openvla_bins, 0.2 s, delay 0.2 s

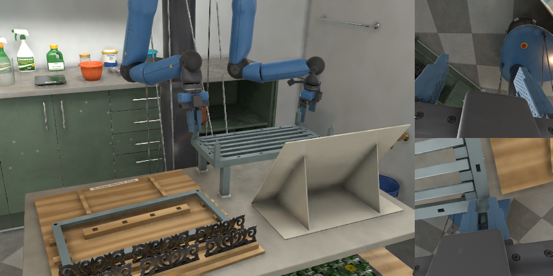R -43 -33 1365, 5 98 19, -92 12 -36, 15. L 424 -104 1708, 0 81 59, -60 47 -65, 94. Base. Camera 1492, 2 -93 -37

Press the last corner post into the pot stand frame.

128 129 129 128 128 128 98 128 128 128 128 128 128 255 128 128 128
